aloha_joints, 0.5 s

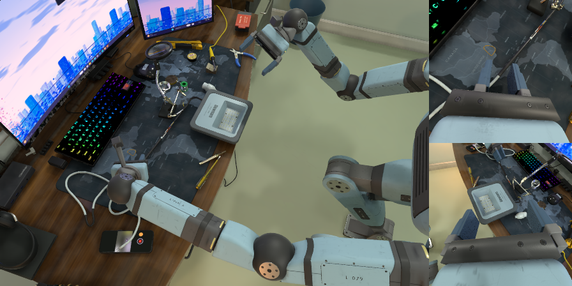R joints 36 16 -9 108 64 -79 136, 650 -182 190, 50 78 -38, 86 -39 32, 94. L joints 68 12 -34 31 -97 70 -68, 895 214 43, 32 -72 -61, -91 -41 0, 32. Torso joints 110. Camera 504 556 873, 19 -50 -85, -94 -35 -1
[1.194, 0.217, -0.588, 0.539, -1.696, 1.217, -1.184, 0.34, 0.631, 0.287, -0.149, 1.883, 1.117, -1.378, 2.372, 1.00, 0.110]

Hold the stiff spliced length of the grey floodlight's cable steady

[1.187, 0.211, -0.588, 0.518, -1.691, 1.206, -1.209, 0.34, 0.631, 0.287, -0.148, 1.883, 1.117, -1.378, 2.372, 1.00, 0.110]
